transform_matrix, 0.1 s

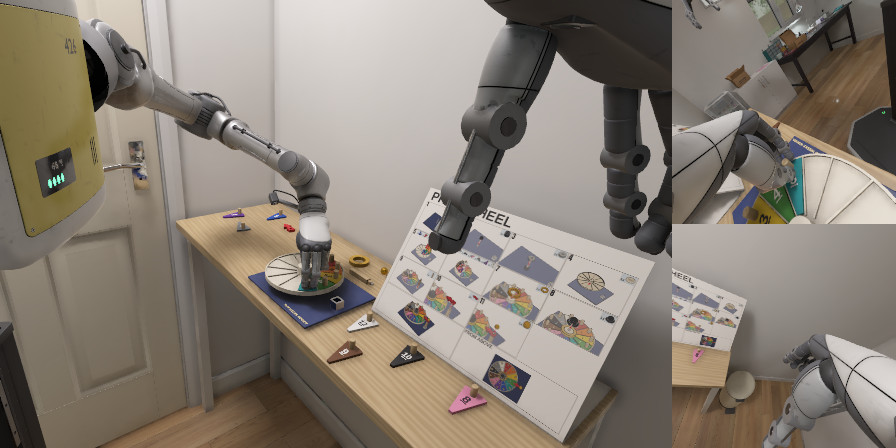R 514 -333 438, 0 0 -100, 100 0 0, 104, tips 9 -10 133, 25 112 135, 7 113 135, -11 113 131. L 446 263 62, -3 -12 -99, -7 99 -12, 6, tips 17 -41 134, 25 -64 135, 7 -62 135, -12 -46 60. Base. Camera 359 -525 519, 17 91 -38, 99 -16 5
right matrix: 0.000 1.000 -0.002 0.514 1.000 0.000 0.001 -0.333 0.001 -0.002 -1.000 0.438; gripper: 0.104; thumb: 0.009 -0.010 0.133; index: 0.025 0.112 0.135; middle: 0.007 0.113 0.135; ring: -0.011 0.113 0.131
left matrix: -0.997 -0.074 -0.026 0.446 -0.071 0.990 -0.124 0.263 0.035 -0.122 -0.992 0.062; gripper: 0.006; thumb: 0.017 -0.041 0.134; index: 0.025 -0.064 0.135; middle: 0.007 -0.062 0.135; ring: -0.012 -0.046 0.060
base: 0.000 0.000 0.000

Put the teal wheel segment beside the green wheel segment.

right matrix: 0.000 1.000 -0.003 0.514 1.000 0.000 0.001 -0.333 0.001 -0.003 -1.000 0.438
left matrix: -0.997 -0.074 -0.026 0.446 -0.070 0.990 -0.124 0.263 0.035 -0.122 -0.992 0.062; gripper: 0.017; thumb: 0.016 -0.034 0.134; index: 0.025 -0.069 0.135; middle: 0.007 -0.067 0.135; ring: -0.011 -0.046 0.060
